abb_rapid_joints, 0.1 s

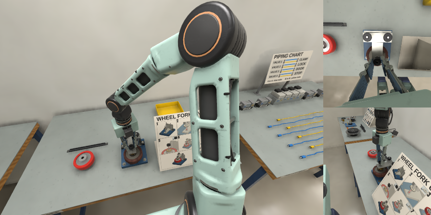R joints 15 29 49 120 -32 44 -142, 399 180 141, 1 0 -100, 28 -96 0, 26. Torso joints 451. Base. Camera 2 116 715, 73 -17 -66, -23 -97 0
MoveAbsJ [15.3,29.1,49.5,119.9,-32.0,44.4,-141.9], vmax, fine, tool0;
g_MoveTo 25.6;
Set_torso [450.9];
Set_base [0.0,0.0,0.0];

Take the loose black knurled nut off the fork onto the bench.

MoveAbsJ [16.5,27.7,51.1,119.4,-29.8,46.2,-142.7], vmax, fine, tool0;
g_MoveTo 14.9;
Set_base [-0.1,0.1,0.0];
